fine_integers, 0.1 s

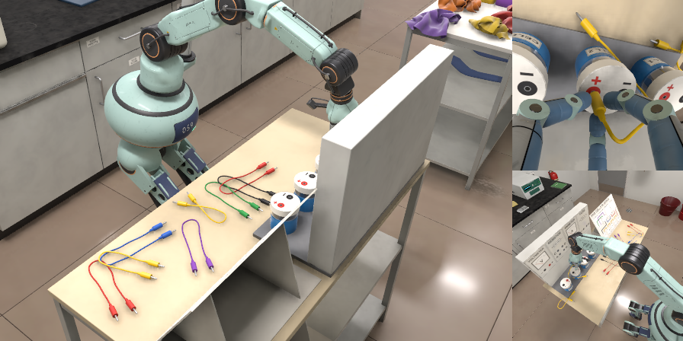R 637 -57 129, 11 24 -97, 40 88 26, 15, tips 0 -16 146, 13 8 146, -14 8 146. Base. Camera 1004 -1303 984, -37 70 -61, 88 48 2
63682,-5743,12894,6467,29851,3956,1539,0,-1604,14609,1341,769,14571,-1357,768,14568,0,0,0

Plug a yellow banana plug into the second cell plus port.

63667,-5668,13002,6463,29847,3967,465,0,-804,14309,441,269,14171,-457,268,14168,-8,1,0
